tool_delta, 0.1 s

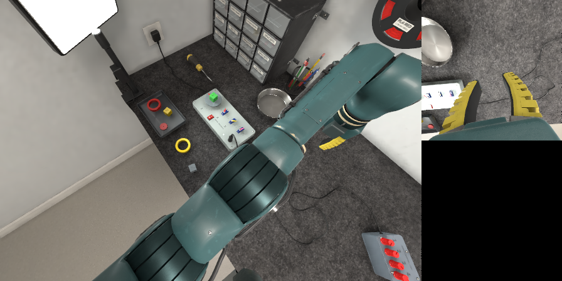R 313 442 182, 1 100 0, 72 0 -70, 47. Base. Camera 605, 0 93 36, 100 0 0

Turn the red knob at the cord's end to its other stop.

R499501500500500500499 B501454501
